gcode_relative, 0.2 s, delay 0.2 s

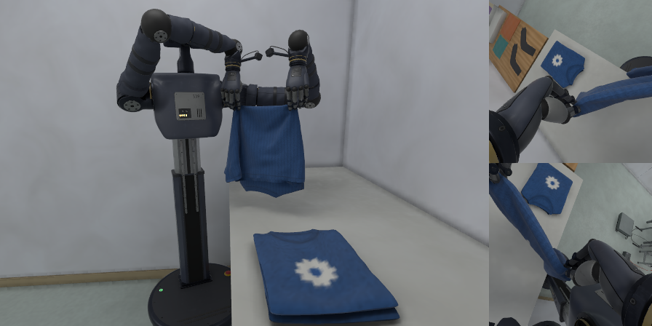R 212 176 432, -37 21 -91, 79 -45 -42, 0, tips 12 41 123, 22 51 126, 1 51 127, -13 47 122, -27 49 109. L 387 328 432, -35 24 -91, -75 51 42, 0, tips 23 -37 125, 22 -53 127, 4 -49 125, -13 -47 122, -28 -48 109. Base. Camera 1225 -172 447, -91 34 -23, 35 94 -2

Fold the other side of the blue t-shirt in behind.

T1 G91 G1 X-0.2 Y0.4 Z-0.2
M100 (base) 0.1 0.0 7.0
